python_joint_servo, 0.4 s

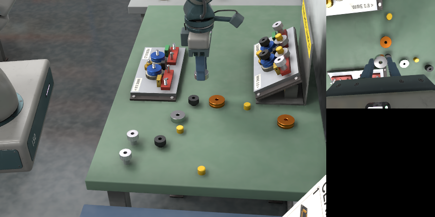R joints -17 35 -8 102 7 44 15, 568 102 86, 1 0 -100, -16 -99 -1, 35. Torso joints 573. Base. Camera 502 -984 790, -3 80 -60, 100 -2 -7
arm.servo_j([-0.300, 0.605, -0.136, 1.775, 0.116, 0.760, 0.264])
arm.gripper.move(0.035)
torso.move(0.573)
base.move(0.000, 0.000, 0.000)

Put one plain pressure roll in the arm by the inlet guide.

arm.servo_j([-0.515, 0.570, -0.128, 1.821, 0.105, 0.750, 0.490])
arm.gripper.move(0.027)
